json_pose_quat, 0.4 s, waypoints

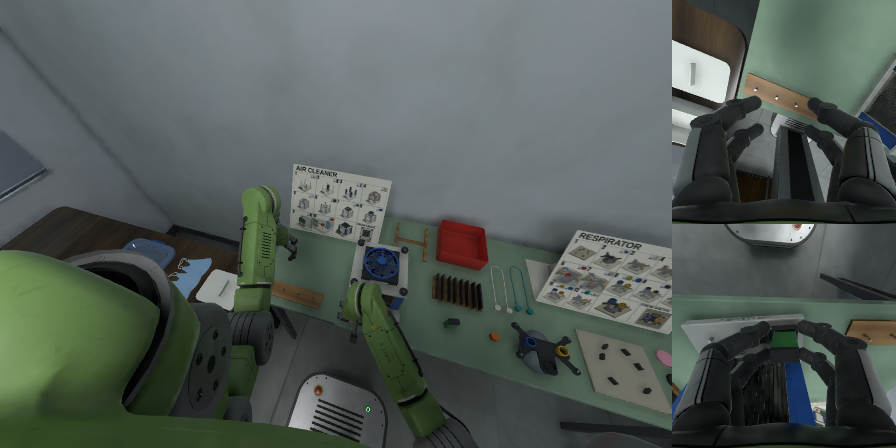R 354 35 85, 13 8 -99, -9 99 6, 29, tips 18 -22 147, 18 22 147, -18 23 147, -18 -23 147. L 436 323 210, 0 0 -100, 37 -93 0, 51, tips 18 33 147, 18 -33 147, -18 -33 147, -18 33 146. Base. Head 17 52. Camera 103 23 887, 59 18 -78, 30 -96 0
{"right": {"position": [0.354, 0.035, 0.085], "rotation": [0.068, -0.041, 0.996, 0.035], "gripper": 0.029, "thumb": [0.018, -0.022, 0.147], "index": [0.018, 0.022, 0.147], "middle": [-0.018, 0.023, 0.147], "ring": [-0.018, -0.023, 0.147]}, "left": {"position": [0.436, 0.323, 0.210], "rotation": [0.001, -0.982, -0.191, -0.001], "gripper": 0.051, "thumb": [0.018, 0.033, 0.147], "index": [0.018, -0.033, 0.147], "middle": [-0.018, -0.033, 0.147], "ring": [-0.018, 0.033, 0.146]}, "base": [0.000, 0.000, 0.000], "head": [0.300, 0.901]}

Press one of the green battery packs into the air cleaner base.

{"right": {"position": [0.363, 0.036, 0.083], "rotation": [0.001, -0.045, 0.998, 0.033], "thumb": [0.018, -0.022, 0.146], "middle": [-0.018, -0.003, 0.137], "ring": [-0.018, 0.003, 0.136]}, "left": {"position": [0.437, 0.323, 0.210], "ring": [-0.018, 0.034, 0.147]}}
